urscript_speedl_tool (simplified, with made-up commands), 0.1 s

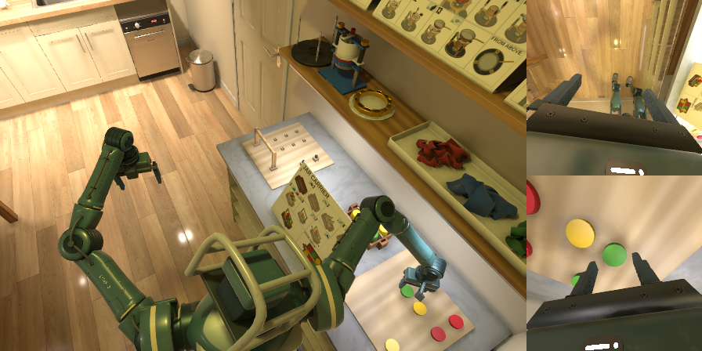R 588 1220 404, 0 100 0, -95 0 30, 62. L -404 857 634, 0 100 0, 97 0 23, 110. Base. Camera 1274, 1 79 62, 100 -1 0

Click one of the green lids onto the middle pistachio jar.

right: speedl(in_tool([0.003, 0.000, 0.042, 0.00, 0.00, 0.00]), a=5)
right: rq_move(111)
left: speedl(in_tool([0.000, 0.000, 0.000, 0.00, 0.00, 0.00]), a=5)
left: rq_move(0)
set_base([0.000, 0.000, 0.00])
